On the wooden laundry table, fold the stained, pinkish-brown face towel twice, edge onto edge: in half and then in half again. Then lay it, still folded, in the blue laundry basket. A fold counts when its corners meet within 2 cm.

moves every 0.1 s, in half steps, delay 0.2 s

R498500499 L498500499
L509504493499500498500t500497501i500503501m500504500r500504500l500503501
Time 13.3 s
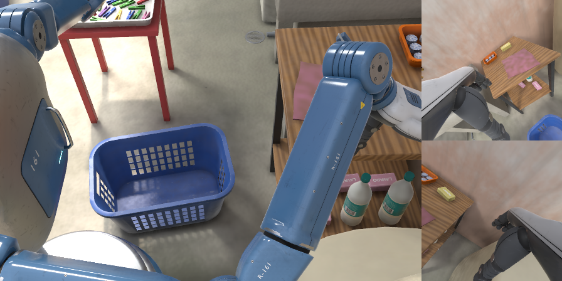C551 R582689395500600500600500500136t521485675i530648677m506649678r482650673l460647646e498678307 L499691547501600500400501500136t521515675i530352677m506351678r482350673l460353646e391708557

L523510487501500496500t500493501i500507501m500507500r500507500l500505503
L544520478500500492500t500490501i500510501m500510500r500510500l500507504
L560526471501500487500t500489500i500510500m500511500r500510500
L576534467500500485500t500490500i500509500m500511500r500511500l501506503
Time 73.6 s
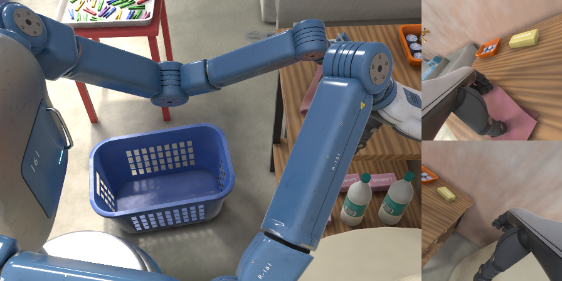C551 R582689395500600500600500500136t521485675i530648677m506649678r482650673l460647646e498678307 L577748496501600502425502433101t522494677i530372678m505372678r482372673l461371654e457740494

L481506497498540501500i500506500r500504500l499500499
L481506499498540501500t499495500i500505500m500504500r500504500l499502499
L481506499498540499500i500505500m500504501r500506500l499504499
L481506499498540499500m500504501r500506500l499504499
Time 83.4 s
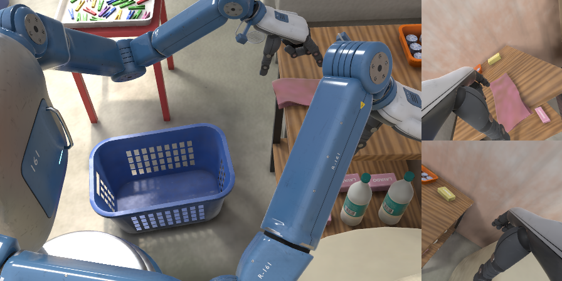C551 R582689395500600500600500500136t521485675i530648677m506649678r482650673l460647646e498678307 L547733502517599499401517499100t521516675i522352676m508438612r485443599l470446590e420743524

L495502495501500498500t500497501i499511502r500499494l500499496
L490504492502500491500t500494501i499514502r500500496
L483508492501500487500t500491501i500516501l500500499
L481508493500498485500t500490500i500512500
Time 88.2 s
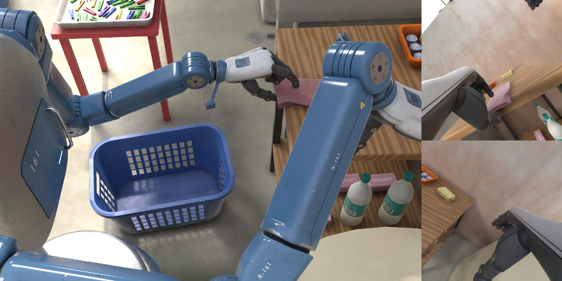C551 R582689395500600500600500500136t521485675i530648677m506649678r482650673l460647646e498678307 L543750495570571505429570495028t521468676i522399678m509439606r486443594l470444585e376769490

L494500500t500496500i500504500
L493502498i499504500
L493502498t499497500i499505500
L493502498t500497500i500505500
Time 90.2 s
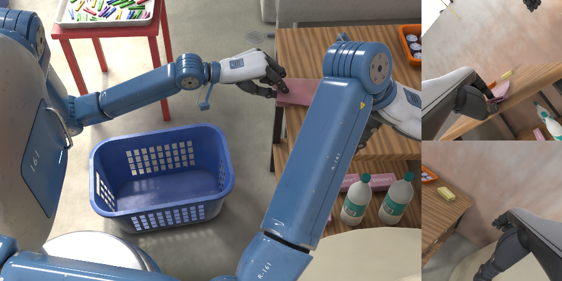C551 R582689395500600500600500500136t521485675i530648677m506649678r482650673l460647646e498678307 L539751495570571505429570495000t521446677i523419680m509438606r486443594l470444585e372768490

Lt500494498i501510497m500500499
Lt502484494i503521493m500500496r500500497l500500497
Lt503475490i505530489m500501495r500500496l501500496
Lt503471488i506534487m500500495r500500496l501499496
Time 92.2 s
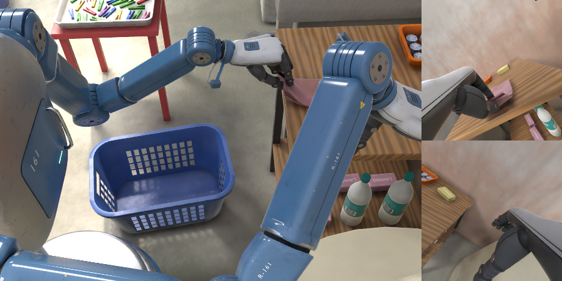C551 R582689395500600500600500500136t521485675i530648677m506649678r482650673l460647646e498678308 L542742495553585504416553493000t522444677i524422679m509436589r486439579l469441572e391765499

L512488497500502506500
L522476496498502517500
L534464497497500526500
L539464498497500534500
L541466499498500538500
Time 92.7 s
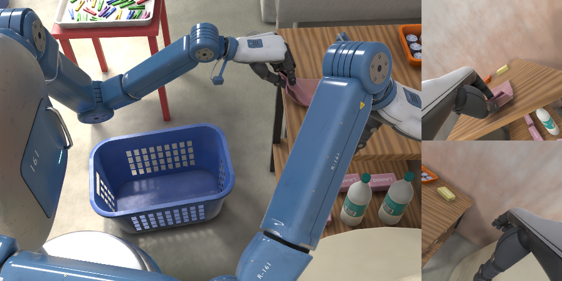C551 R582689395500600500600500500136t521485675i530648677m506649678r482650673l460647646e498678307 L544740495549587503413549493000t522444677i524422679m509436589r486439579l469441572e397763501

L542470501498500538500
L543476499498500538500
L545478498498500538500
L547484497498500538500
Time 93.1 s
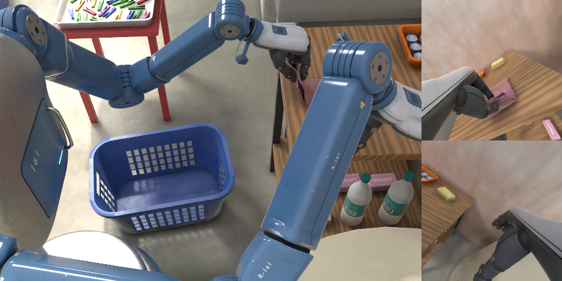C551 R582689395500600500600500500136t521485675i530648677m506649678r482650673l460647646e498678308 L551734495526597502404526492000t522444677i524422679m509436589r486439579l469441572e422754508

L547488497497500536500
L555494497497500536500
L565498497497500536500
L574510496498500532500
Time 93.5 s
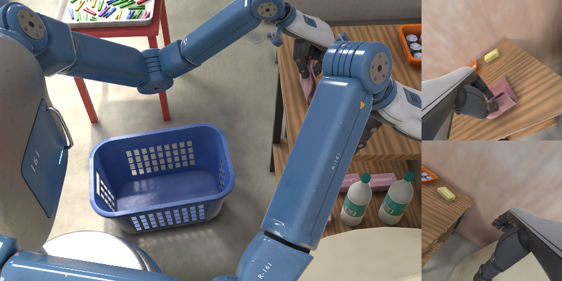C551 R582689395500600500600500500136t521485675i530648677m506649678r482650673l460647646e498678307 L560732495499600500400499491000t522444677i524422679m509436589r486439579l469441572e446740509

L578524497498500523500
L570542497500500508500
L559554496503500495500
L541556497503500489500
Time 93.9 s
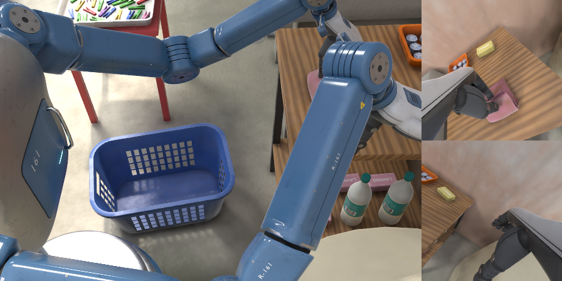C551 R582689395500600500600500500136t521485675i530648677m506649678r482650673l460647646e498678307 L573734495474597497404474492000t522444677i524422679m509436589r486439579l469441572e466724503

L527546499503498487500
L512528499
hold
hold
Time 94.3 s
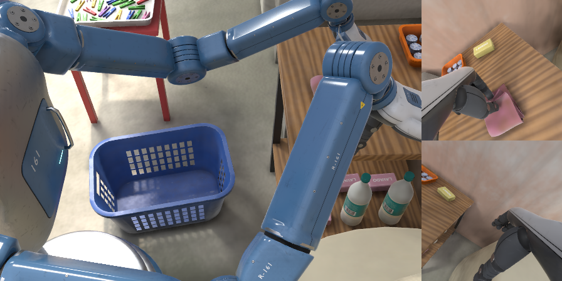C551 R582689395500600500600500500136t521485675i530648677m506649678r482650673l460647646e498678307 L583743495476597498403476492000t522444677i524422679m509436589r486439579l469441572e469723500

hold
L503500497499498502500
L510492497498494507500
L516494498498492509500
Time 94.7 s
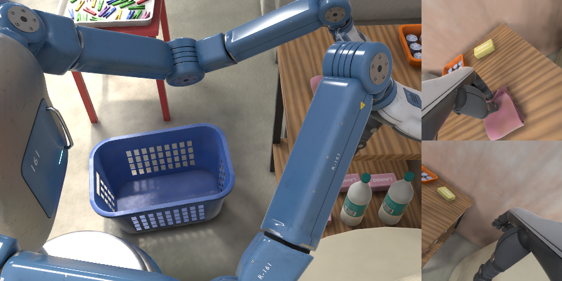C551 R582689395500600500600500500136t521485675i530648677m506649678r482650673l460647646e498678307 L584744495478598498403478491000t522444677i524422680m509436589r486439579l469441572e468725499

L518500497500494508500
L512504497501496504500
hold
hold
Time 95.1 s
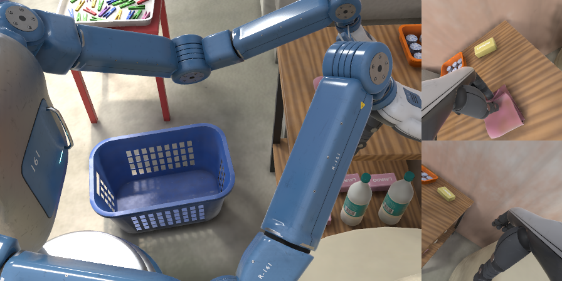C551 R582689395500600500600500500136t521485675i530648677m506649678r482650673l460647646e498678307 L586744495472596495405472487000t522444677i524422679m509436589r486439579l469441572e473719497

hold
hold
Lt502472489i504528488l500500501
Lt501486494i501512495m500502504r500502505l501501502
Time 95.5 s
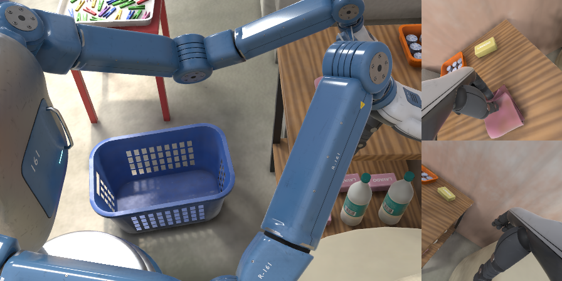C551 R582689395500600500600500500136t521485675i530648677m506649678r482650673l460647646e498678307 L587744495472596496405472486000t522444677i524422679m509436589r486439579l469441572e474719496

Lt500504498i498496498m500502512l501503508
Lt498513499i496488498m500499511r500503511l501503511
Lt500514500i498488499m500500511r500501506l501502509
Lt500513501i498489500m500501505l501501505
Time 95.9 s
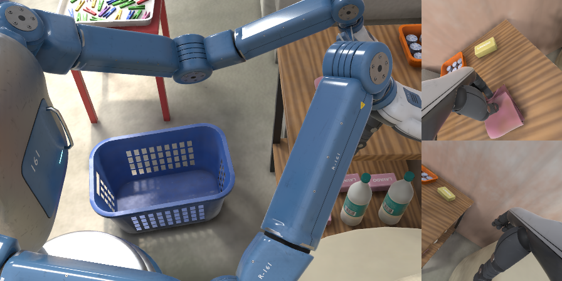C551 R582689395500600500600500500136t521485675i530648677m506649678r482650673l460647646e498678307 L587744495472596496405472486000t521446676i523419679m509439597r486441584l469443577e474719496

Lt500504500i499497500m500501504r500500503
Ll500500501
Lt500498500r500500503
Li500501500r500500502
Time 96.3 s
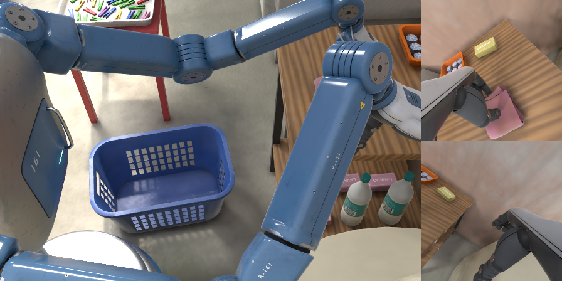C551 R582689395500600500600500500136t521485675i530648677m506649678r482650673l460647646e498678307 L587744495472596496405472486014t521459676i522409678m509438605r486442591l470445584e474719496

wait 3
L504484499t500504500i499497500
L506466500
L501448504500502494500
L489444511503504487500
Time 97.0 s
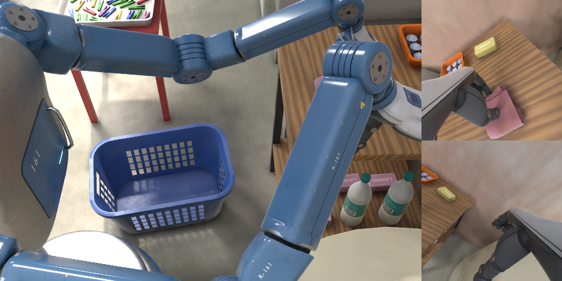C551 R582689395500600500600500500136t521485675i530648677m506649678r482650673l460647646e498678307 L587743495472596496405472486013t521458676i522409678m509438606r486443593l469445585e474719496

L476446517503508482500i500499500
L468450521501508481500
L470460519500508484500
L477472513501506487500
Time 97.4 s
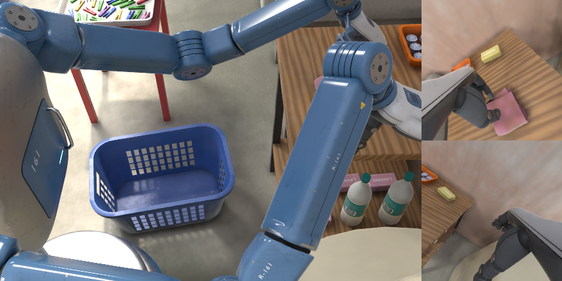C551 R582689395500600500600500500136t521485675i530648677m506649678r482650673l460647646e498678307 L586732497480598498403480489018t521461676i521407678m509438606r486443593l469445585e472718500

L487488506
hold
hold
R498500499
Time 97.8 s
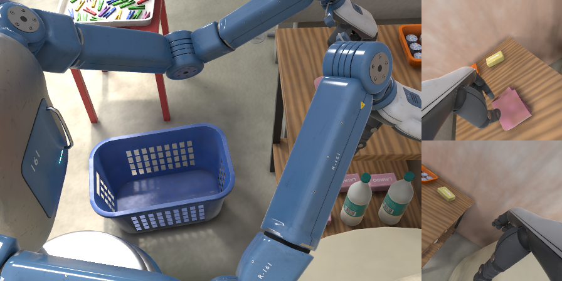C551 R582689395500600500600500500136t521485675i530648677m506649678r482650673l460647646e498678307 L582726500490599500401490493018t521461676i522407678m509438606r486443593l469445585e467722504

L498498499
Lt500506501i500491502m500500504r500501502
Lt500522503i501474503m498496528r499502519l502503507
Lt500540502i503465503m496466559r497485555l501499537
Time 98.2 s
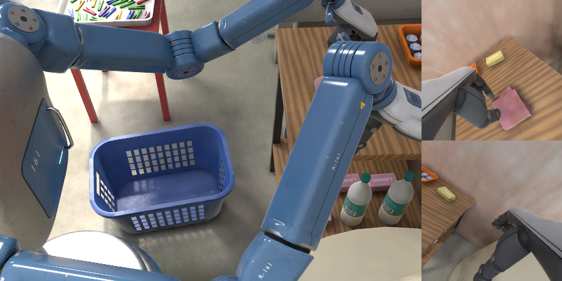C551 R582689395500600500600500500136t521485675i530648677m506649678r482650673l460647646e498678307 L582726500489599499401489493018t521461676i522407678m509438606r486443593l469445585e467722504

Lt500543498i505465499m496434562r494443574l496466565
Lt501529497i503471496m499421540r497412556l488417555
Lt500517497i505481496m500447513r499425522l489413522
Lt500508498m501475501
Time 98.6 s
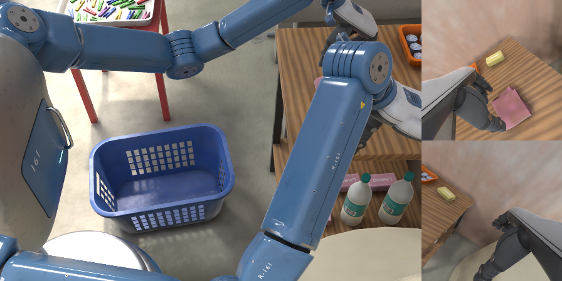C551 R582689395500600500600500500136t521485675i530648677m506649678r482650673l460647646e498678307 L582726500489599499401489493089t521498679i525370681m506407665r483428651l470443625e467722504

Lm500492499r501486498l500483493
Lr500495499l501494497
L497500497t500494501i500505501m500502500r500502500l501498499
L490500492501500496500t500490501i500509501m500507500r500507500l500501501
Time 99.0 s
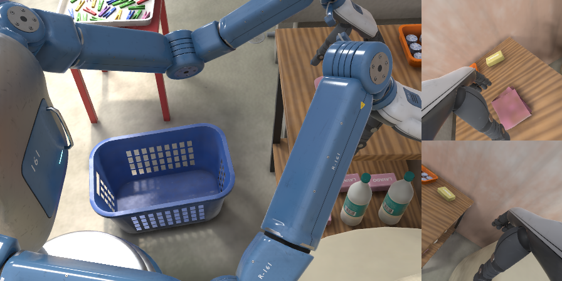C551 R582689395500600500600500500136t521485675i530648677m506649678r482650673l460647646e498678307 L582726500489599499401489493136t521515675i529351677m506352678r482353673l460357648e467722504

L480502487500500494500t500488501i500511501m500510500r500510500l500505503
L475504486500498494500t500489500i500510500m500511500r500511500l500507504
L477504485501498496500t500490500i500510500m500511500r500511500l500508504
L477504485501500496500t500489500i500510500m500511500r500511500l501509504
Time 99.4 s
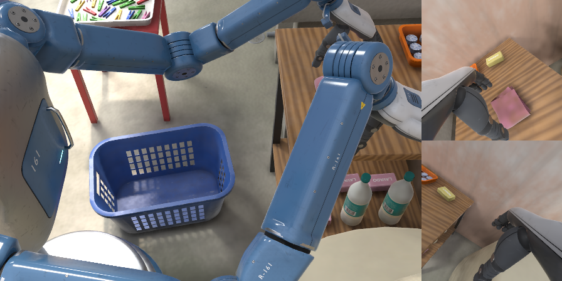C551 R582689395500600500600500500136t521485675i530648677m506649678r482650673l460647646e498678307 L581726499491600499401491493125t521506676i529361678m506358678r482358673l460356648e465724505

L477502485499500496500t500489500i500510500m500511500r500510500l500508503
L477504485498500494500t500489500i500511500m500511500r500510500l501509503
L477502485500500494500t500489500i500511500m500511500r500510500l500509502
L477504485501500496500t500489500i501511500m500511500r500511500l500510501
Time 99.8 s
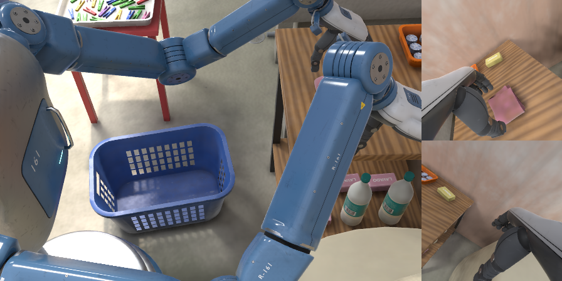C551 R582689395500600500600500500136t521485675i530648677m506649678r482650673l460647646e498678307 L577727496495600500400495492098t522492677i529374678m506372678r482372673l461368653e461729505

L477502485501498496500t500490500i501511500m500511500r500511500l500510500
L477506485501498496500t500491500i500511500m500511500r500511500l500510500
L477506484501500496500t500491500i500505500m500511500r500511500l500510500
L477506485501500496500t500493500i500505500m500505500r500505500l500505500
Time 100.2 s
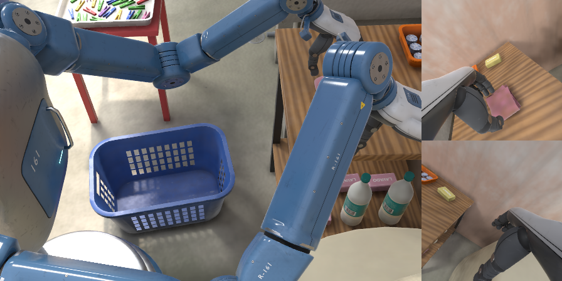C551 R582689395500600500600500500136t521485675i530648677m506649678r482650673l460647646e498678307 L573728493500600500400500491070t521479677i530388678m506386678r482385673l461381655e456733505

L478506487498500494500t500498500i500504500m500505500r500505500l500505500
L478510487498500494500t500498500m500502500l500505500
L478512487500500494500t500496499i500503499m500502500l500504500
L480516489501500496500t499500500i500501500l500501500
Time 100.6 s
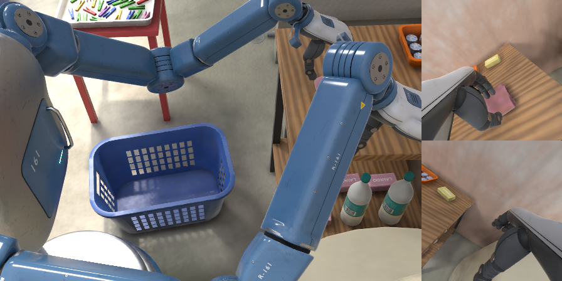C551 R582689395500600500600500500136t521485675i530648677m506649678r482650673l460647646e498678307 L569729490504600500401504491053t521470677i530396678m506396678r483395673l461390655e451738505

L483516490501500496500t500498500i500502500m500501500l500501500
L483518490t500501500i500499500
L483520492499500498500i500499500
L484522494499498498500t500501500
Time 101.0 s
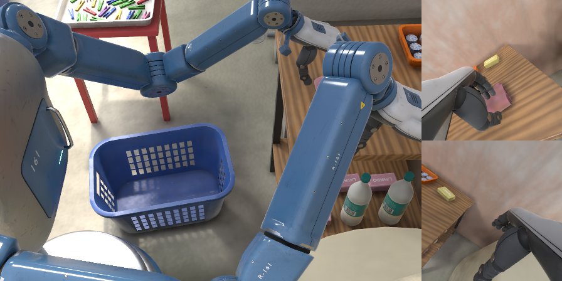C551 R582689395500600500600500500136t521485675i530648677m506649678r482650673l460647646e498678307 L565732488508600501401508491049t521469676i530399678m506398678r483397673l461394655e446742505

L486522495501498496500m500499500
L486522495501500496500
L486520495
L488520493501500498500
